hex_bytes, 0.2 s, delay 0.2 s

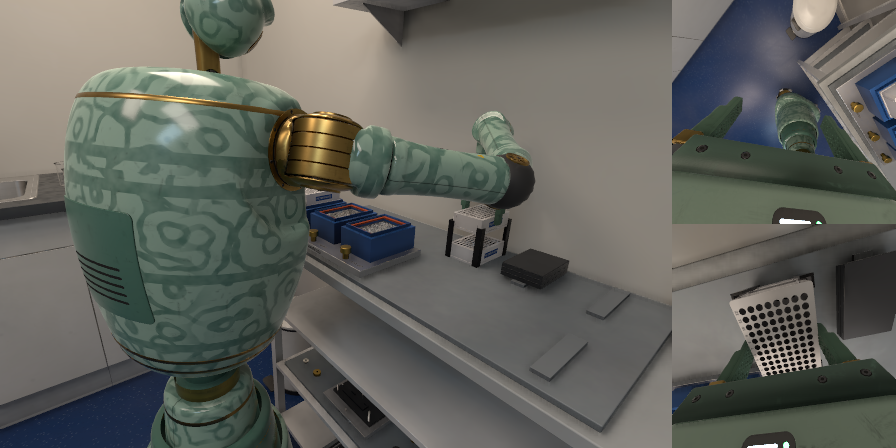R 371 278 872, 1 100 0, 60 0 -80, 81. L -349 181 1099, 0 100 1, 96 0 -26, 110. Base. Camera 400, 0 33 94, 100 -1 0

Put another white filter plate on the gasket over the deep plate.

6F667C73280080080061C800800800800800800000800800800
